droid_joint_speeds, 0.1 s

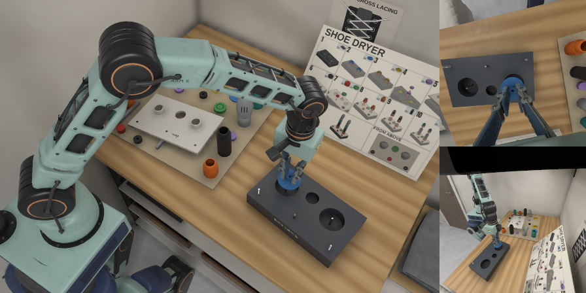R joints 45 35 -2 89 1 57 -44, 408 -390 912, 0 0 -100, 5 100 0, 17. Torso joints 305. Base. Camera -115 -528 1746, 49 33 -81, 52 -86 -4

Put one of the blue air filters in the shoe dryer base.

[-0.02, 0.05, 0.00, 0.03, 0.00, -0.08, 0.02, 0.95, -0.001, 0.000, 0.000, 0.00]
